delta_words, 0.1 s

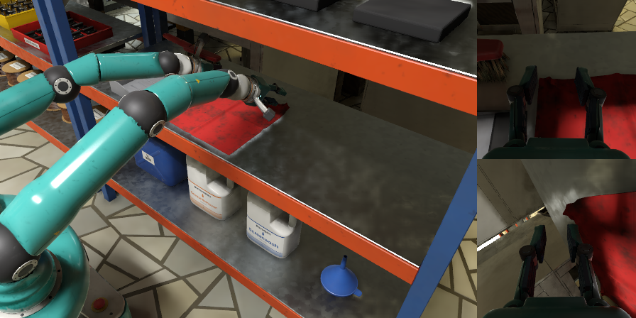R 110 600 1020, 64 50 58, -58 81 -7, 28. L -49 604 1188, 66 41 63, 69 0 -73, 50. Camera 1278, 0 63 77, 100 0 0

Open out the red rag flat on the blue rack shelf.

R right 3 up 1 near 1 tipnear 6 ccw 4 tipright 5 L left 2 away 1 ccw 1 close 20
